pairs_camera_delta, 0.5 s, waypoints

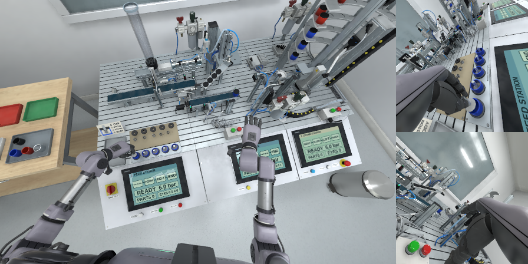R 255 -17 731, 27 -21 94, 11 -96 -24, 96, tips 15 -12 123, 26 105 124, 5 106 125, -16 106 122, -40 102 103. L -390 126 809, 2 34 94, -67 70 -25, 2, tips 14 -39 125, 21 -57 126, 5 -54 125, -12 -42 59, -27 -39 53. Base. Camera 886, 0 -36 -93

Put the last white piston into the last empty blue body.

R: position x=+0 y=+0 z=+0 | L: position x=+2 y=+11 z=+23 grip=-2 thumb thumb_x=+1 thumb_y=-5 thumb_z=-1 index index_x=+0 index_y=+4 index_z=-1 middle middle_x=+0 middle_y=+1 middle_z=+0 ring ring_x=+0 ring_y=+0 ring_z=+0 little little_x=+0 little_y=+0 little_z=+0 | base forward=+0 left=+0 turn_left=+0.0
